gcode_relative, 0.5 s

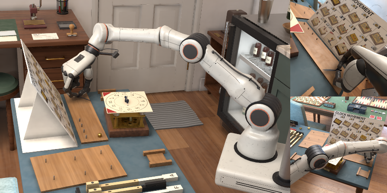R 826 23 18, 2 5 -100, 54 84 5, 0, tips 25 50 154, 26 79 157, 9 63 89, -14 60 80, -31 60 72. Base. Camera 71 1614 913, 25 -86 -45, -95 -31 7

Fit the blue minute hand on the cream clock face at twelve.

G91 G1 X-0.3 Y-0.1 Z10.8 A0.0 B0.0 C-2.8 S0.1
M100 (thumb) 0.2 1.0 -0.6
M100 (index) 0.1 -1.4 -0.3
